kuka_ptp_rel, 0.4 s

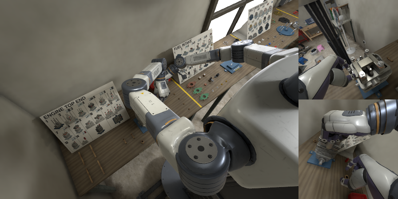R joints 55 33 -88 73 119 -32 -66, 542 -55 147, -1 24 -97, 27 94 23, 16, tips 23 25 125, 21 67 126, 7 44 74, -10 40 66, -21 39 60. L joints 68 0 -101 55 99 -103 -119, 449 36 188, 2 31 -95, 100 -6 0, 0, tips 26 -37 124, 22 -58 123, 6 -43 74, -9 -40 66, -22 -40 60. Torso joints 939. Base. Camera 88 344 950, 44 -31 -84, -58 -82 0

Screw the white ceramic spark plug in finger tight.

R: PTP_REL {A1 0.01, A2 -0.05, A3 0.00, A4 -0.07, A5 0.01, A6 -0.02, A7 0.00}
R: GRIP(15.5)
L: PTP_REL {A1 0.44, A2 -1.25, A3 -2.05, A4 2.29, A5 -3.26, A6 -1.54, A7 -5.78}
